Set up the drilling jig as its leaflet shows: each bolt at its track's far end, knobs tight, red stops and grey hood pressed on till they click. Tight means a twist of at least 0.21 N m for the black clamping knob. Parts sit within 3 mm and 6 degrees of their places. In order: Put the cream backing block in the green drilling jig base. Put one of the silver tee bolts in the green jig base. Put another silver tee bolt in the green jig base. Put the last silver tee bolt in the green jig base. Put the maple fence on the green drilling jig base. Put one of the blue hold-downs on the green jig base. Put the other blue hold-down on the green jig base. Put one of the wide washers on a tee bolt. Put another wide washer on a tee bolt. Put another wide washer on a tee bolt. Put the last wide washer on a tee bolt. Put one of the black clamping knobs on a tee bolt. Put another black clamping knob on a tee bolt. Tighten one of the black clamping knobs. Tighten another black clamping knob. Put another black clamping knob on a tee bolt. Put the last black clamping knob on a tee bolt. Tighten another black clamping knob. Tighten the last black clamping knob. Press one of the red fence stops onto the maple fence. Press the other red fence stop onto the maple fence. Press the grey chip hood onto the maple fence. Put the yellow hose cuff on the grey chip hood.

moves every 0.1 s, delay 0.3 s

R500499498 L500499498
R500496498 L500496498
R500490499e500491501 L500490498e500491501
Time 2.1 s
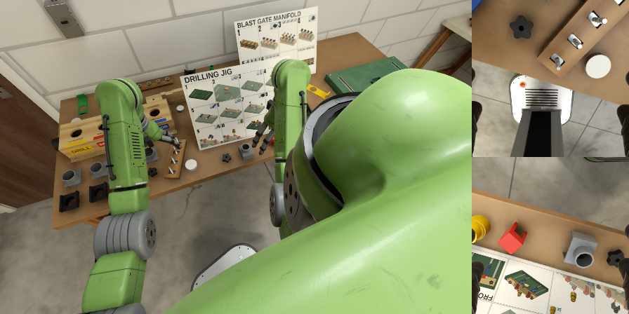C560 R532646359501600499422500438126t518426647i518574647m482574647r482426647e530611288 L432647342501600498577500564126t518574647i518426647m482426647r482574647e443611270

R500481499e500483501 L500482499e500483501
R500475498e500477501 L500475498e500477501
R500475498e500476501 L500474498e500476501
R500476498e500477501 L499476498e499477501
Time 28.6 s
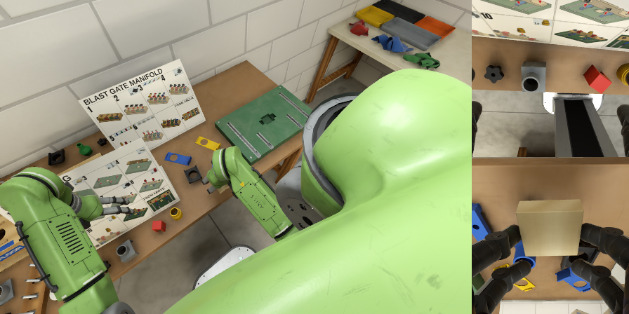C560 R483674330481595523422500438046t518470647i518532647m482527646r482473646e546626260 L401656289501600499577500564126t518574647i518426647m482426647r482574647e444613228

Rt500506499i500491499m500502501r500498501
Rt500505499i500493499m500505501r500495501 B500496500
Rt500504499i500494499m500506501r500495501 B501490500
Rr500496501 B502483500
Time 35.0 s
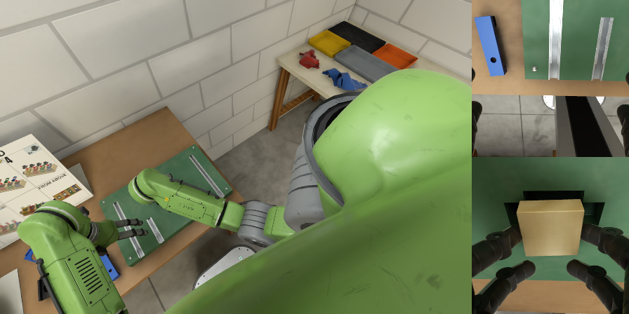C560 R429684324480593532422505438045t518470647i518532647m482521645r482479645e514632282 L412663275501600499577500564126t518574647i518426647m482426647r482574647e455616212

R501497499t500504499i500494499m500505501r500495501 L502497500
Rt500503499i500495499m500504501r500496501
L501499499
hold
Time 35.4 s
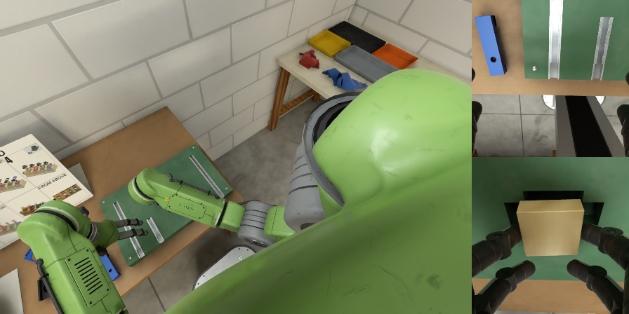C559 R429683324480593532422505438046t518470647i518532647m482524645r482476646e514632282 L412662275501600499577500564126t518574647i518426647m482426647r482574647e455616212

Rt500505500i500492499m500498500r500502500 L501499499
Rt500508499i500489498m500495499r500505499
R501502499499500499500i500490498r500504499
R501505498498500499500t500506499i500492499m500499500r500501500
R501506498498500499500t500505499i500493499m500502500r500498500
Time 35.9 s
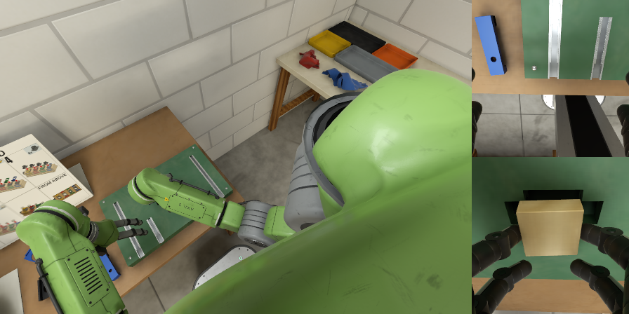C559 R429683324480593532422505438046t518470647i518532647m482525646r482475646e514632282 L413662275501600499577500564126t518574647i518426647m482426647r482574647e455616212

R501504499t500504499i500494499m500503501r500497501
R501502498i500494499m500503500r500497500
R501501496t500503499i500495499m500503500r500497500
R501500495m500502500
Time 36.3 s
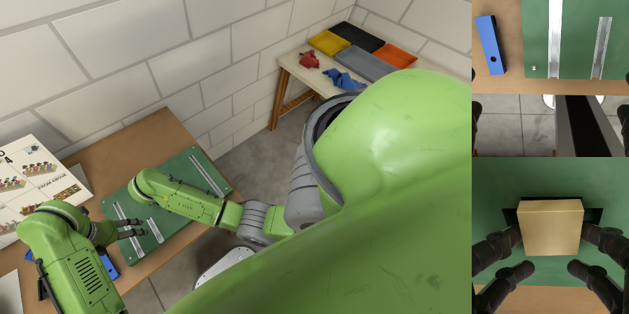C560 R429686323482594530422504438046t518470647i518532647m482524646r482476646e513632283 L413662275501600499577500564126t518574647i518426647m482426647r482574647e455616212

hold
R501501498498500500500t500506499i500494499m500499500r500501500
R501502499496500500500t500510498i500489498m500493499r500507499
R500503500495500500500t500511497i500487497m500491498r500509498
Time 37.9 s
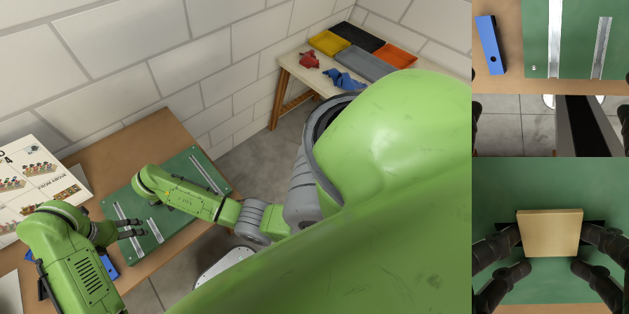C560 R429690323482596522422500437046t519470647i518532647m482526646r482474646e512633284 L413662275501600499577500564126t518574647i518426647m482426647r482574647e455616212

Rt500501500i500499500m500501500r500499500
Rt500499500i500501500m500502500r500498500
Rt500498500i500502500m500503500r500497500
Rt500498500i500502500m500504500r500497500
Rt500497500i500503500m500504500r500496500
Rt500496500i500504500m500507500r500492500
Rm500506500
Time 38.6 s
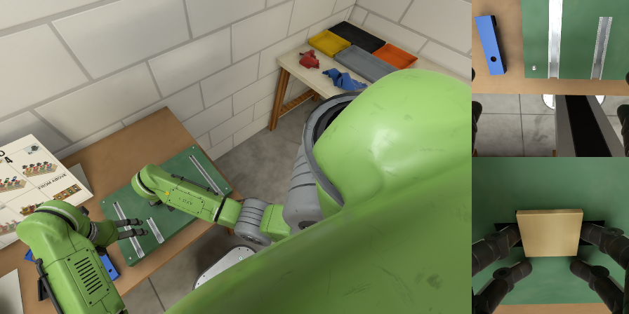C560 R429690323482596522422500438050t519467647i518533647m482527646r482473646e512633284 L413662275501600499577500564126t518574647i518426647m482426647r482574647e455616212

Ri500504499m500505500
Ri500504499r500497500
R500497500i500504499
R501488499t500500499i500504500
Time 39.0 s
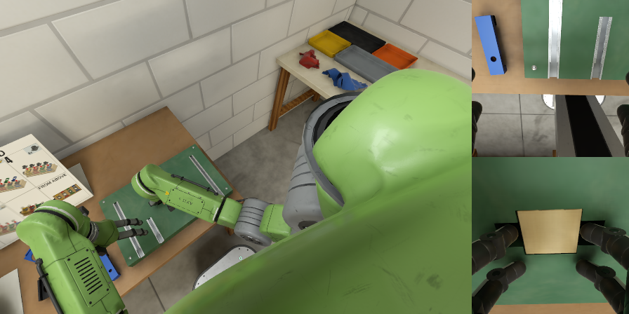C560 R429690323482596522422500438055t519464647i518535647m482534646r482466646e512633284 L413662275501600499577500564126t518574647i518426647m482426647r482574647e455616212

R506481497498502499500t500505499i500497500m500497500r500504500
R522480493493506496500t500510500i500489501m500491501r500510501
R537482488488510492500t500512500i500488500m500489500r500512500
R548485484485513490500t500511500i500488500m500488500r500512500
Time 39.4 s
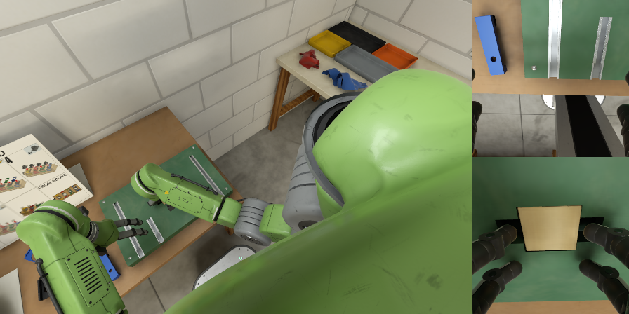C560 R430687323482596522422500438058t519464646i518538646m482535646r482464646e512632284 L413662275501600499577500564126t518574647i518426647m482426647r482574647e455616212

R552486482483515489500t500502500i500494500m500495500r500503500
R553488481482515490500t500514495i500479493m500479493r500521493
R550489482483513491500t500503500i500498500m500498500r500503500
R542490485485511493500t500501500i500497500m500497500r500503500
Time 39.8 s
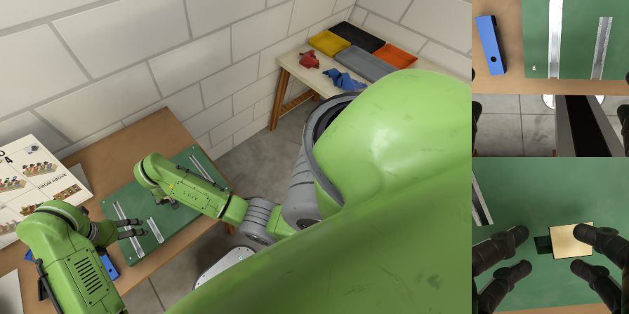C559 R443680318493599509414498448034t519476646i518526646m482525646r482476647e517630283 L413662275501600499577500564126t518574647i518426647m482426647r482574647e455616212

R532491489488509494500t500510496i500484494m500485494r500515494
R521494492492507496500t500498501i500502501m500502501r500499501
R513497495495504497500t500497502r500494502e504490498
R507498498497502498500i500510504r500489504
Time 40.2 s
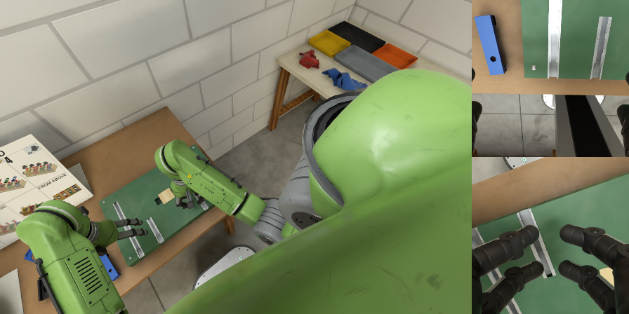C559 R463675311503599486406498466019t519482645i518517645m482516645r482484645e524626281 L412662275501600499577500564126t518574647i518426647m482426647r482574647e455616212

R503499499i500504502m500505502
hold
R500500499
hold
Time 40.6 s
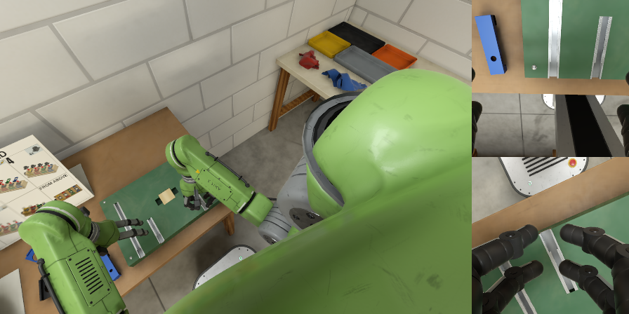C559 R469674309506597478404500472019t519482646i518517646m482517646r482484646e527624280 L412664275501600499577500564126t518574647i518426647m482426647r482574647e455617212

B500502500
B500506500
B500511500
B500515500
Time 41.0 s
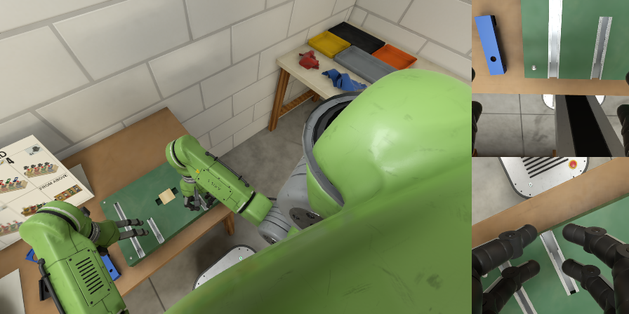C560 R469674309506597477404500473021t519482646i518519647m482518647r482482646e527624280 L412664275501600499577500564126t518574647i518426647m482426647r482574647e455617212

B500518500
B500522500
B500526500
B500529500
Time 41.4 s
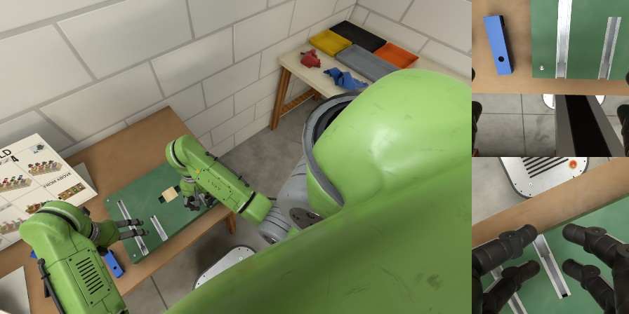C560 R469674308506597477404500473021t519482646i518519647m482518647r482482646e526624279 L412663275501600499577500564126t518574647i518426647m482426647r482574647e455617212

B500533500
B500536500
B499540500
B499543500
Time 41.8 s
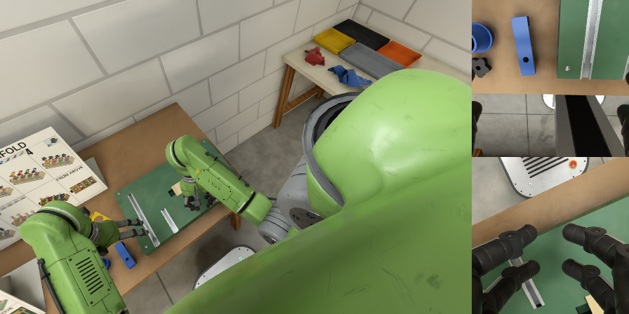C560 R469674309506597477404500473021t519482646i518519647m482518647r482482646e528624280 L412663275501600499577500564126t518574647i518426647m482426647r482574647e456617213

B500546500
B500549500
B500552500
B499555500
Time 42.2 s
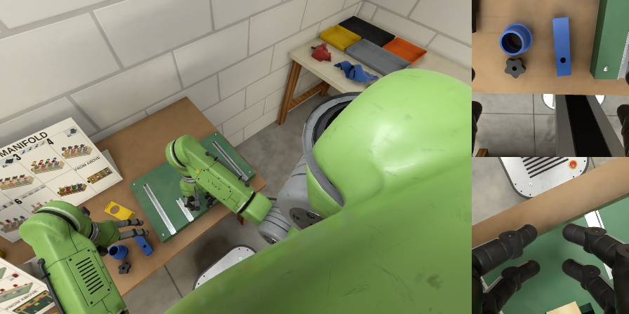C560 R469674309506597477404500473021t519482646i518519647m482518647r482482646e526624280 L412663275501600499577500564126t518574647i518426647m482426647r482574647e455617212

B500557500
B500559500
B500561500
B499563500
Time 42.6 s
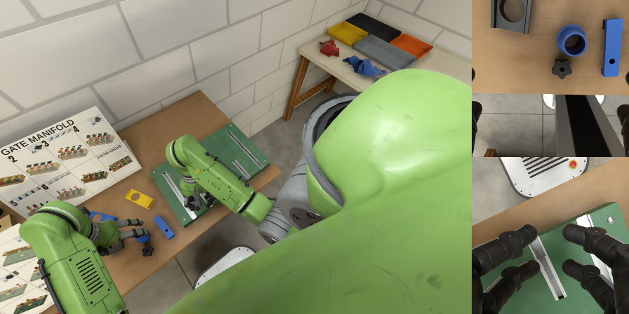C560 R469674308506597477404500473021t519482646i518519647m482518647r482482646e529624281 L412663275501600499577500564126t518574647i518426647m482426647r482574647e457617214

B499565500
B499566500
B500568500
B500569500
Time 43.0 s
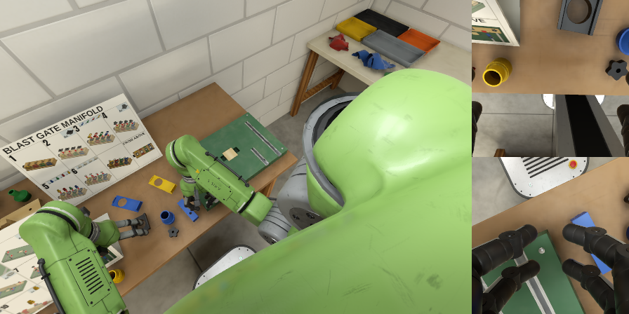C560 R469674309506597477404500473021t519482646i518519647m482518647r482482646e527624279 L412664275501600499577500564126t518574647i518426647m482426647r482574647e455617212

B500569500
B500569500
B500570500
B499571499
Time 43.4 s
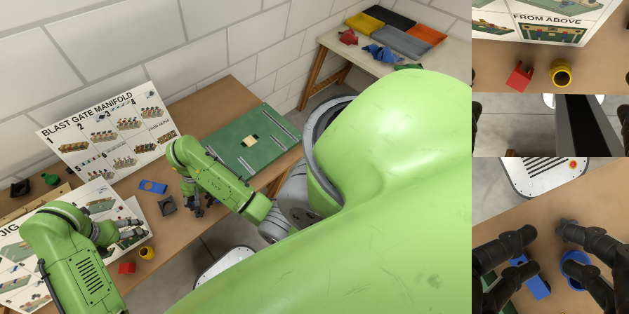C559 R469674309506597477404500473021t519482646i518519647m482518647r482482646e527624280 L412664275501600499577500564126t518574647i518426647m482426647r482574647e455617212

B499570499
B499569500
B500569501
B500569500
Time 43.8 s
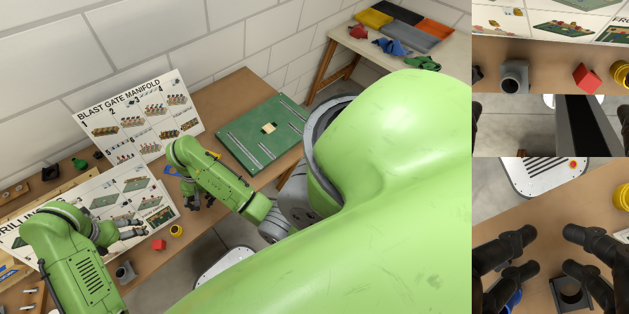C560 R469674309506597477404500473021t519482646i518519647m482518647r482482646e527624280 L413664275501600499577500564126t518574647i518426647m482426647r482574647e455617212

B500567500
B499566500
B499565500
B500563500
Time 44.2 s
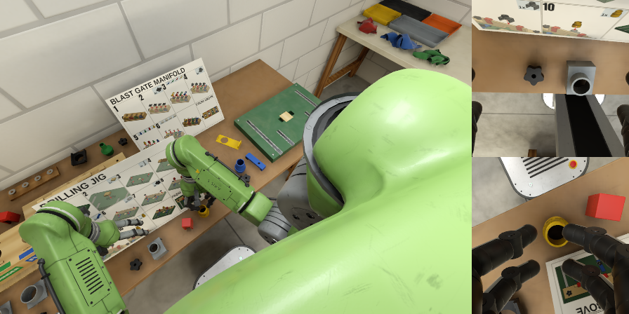C559 R469674309506597477404500473021t519482646i518519647m482518647r482482646e529624282 L412664275501600499577500564126t518574647i518426647m482426647r482574647e458617215

B500561500
B500559500
B499557500
B500554500
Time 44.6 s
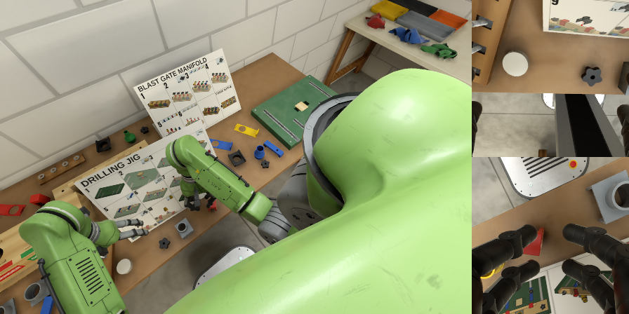C559 R469674309507597477404500473021t519482646i518519647m482518647r482482646e529624282 L413664275501600499577500564126t518574647i518426647m482426647r482574647e458617215

B500551500
B500548500
B499546500
B500543499
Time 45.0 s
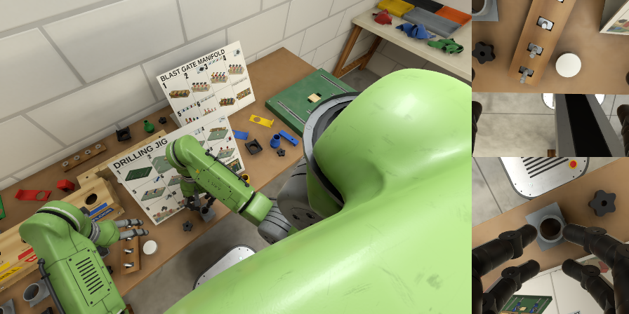C559 R469674309507597477404500473021t519482646i518519647m482518647r482482646e529624282 L413664275501600499577500564126t518574647i518426647m482426647r482574647e458617214

B500539499
B500536500
B499533501
B500529500
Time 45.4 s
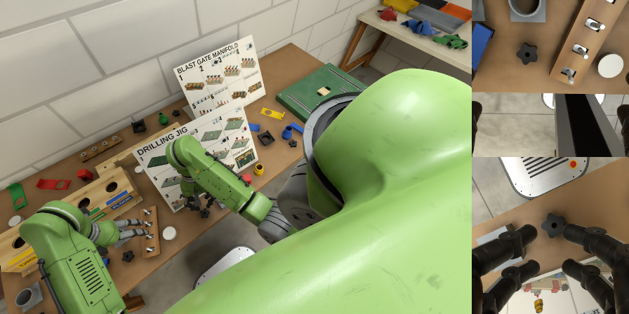C559 R469674309507597477404500473021t519482646i518519647m482518647r482482646e529624281 L413664275501600499577500564126t518574647i518426647m482426647r482574647e457617214

B500525500
B500521500
B500517500
B500514500
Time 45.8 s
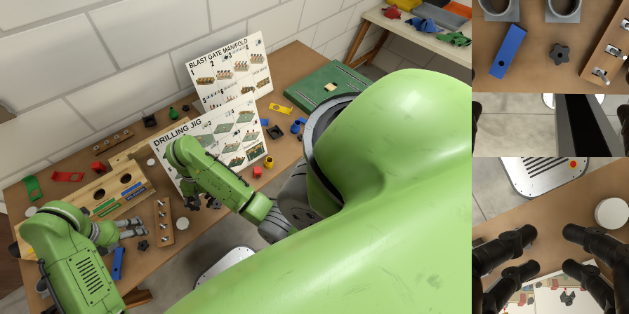C559 R469674309507597478404500473021t519482646i518519647m482518647r482482646e528624281 L413664275501600499577500564126t518574647i518426647m482426647r482574647e457617214

B500510500
B500506500
hold
hold
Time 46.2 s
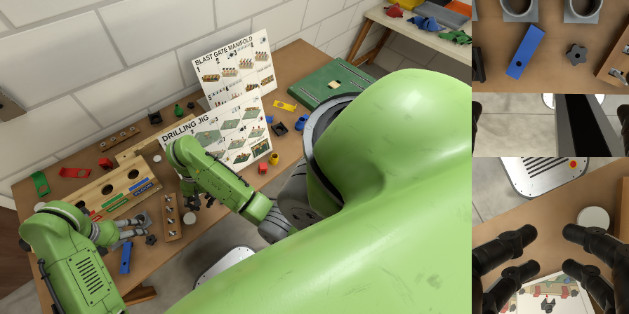C559 R469674309507597477404500473021t519482646i518519647m482518647r482482646e527624280 L413664275501600499577500564126t518574647i518426647m482426647r482574647e456617213

hold
hold
hold
hold
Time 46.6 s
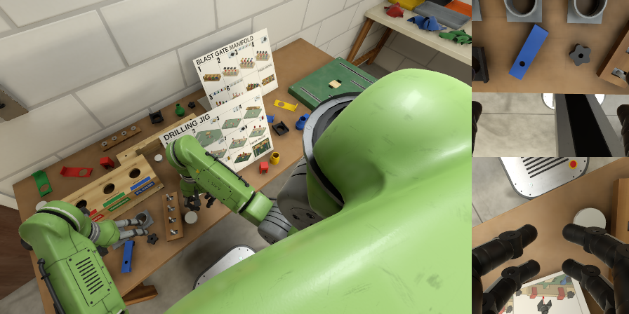C559 R469674309507597477404500473021t519482646i518519647m482518647r482482646e527624280 L413664275501600499577500564126t518574647i518426647m482426647r482574647e455617212

R510500505503500501500 L508504511504504503500t500499500i500501500m500501500r500499500
R521501512507500502500 L518509525507508505500t500493500i500507500m500507500r500493500
R530502516509500503500 L528512537511511507500t500488500i500512500m500512500r500488500
R533501519510500503500 L534514545514513508500t500489500i500511500m500511500r500489500
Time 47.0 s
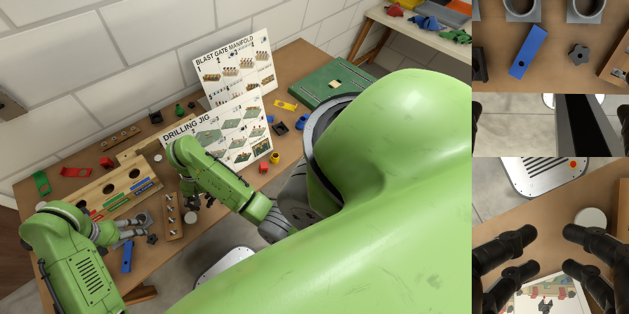C559 R469674309506597478404500473021t519482646i518519647m482518647r482482646e527624280 L413664276501600499577500564126t518574647i518426647m482426647r482574647e455617212

R531501518510500502500 L535515549516515508500t500491500i500511500m500511500r500489500
R525501515509500502500 L533515548517515508500t500494500i500511500m500511500r500489500
R518501511507500501500 L529515543516514506500t500496500i500511500m500511500r500489500
R512501507504500500500 L524515537514512504500t500495500i500511500m500511500r500489500
